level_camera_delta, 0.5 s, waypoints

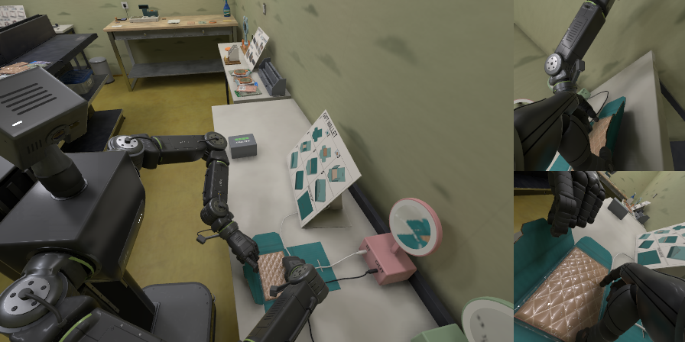R 90 738 331, -5 100 0, -7 0 100, 48, tips 13 -2 104, 13 81 105, 5 37 63, -8 34 56, -18 33 50. L -25 706 344, 30 91 -29, -65 42 63, 30, tips 11 -11 91, 13 -70 92, 5 -36 63, -8 -34 55, -18 -33 50. Base. Camera 759, 0 67 74, 100 0 0

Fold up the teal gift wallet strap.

R499508500502500501496t500503500i499499500m500499500r500500500l500500501 L464539456502499503501t502501501i500500500m500500500r500500500l500499500 B500500500
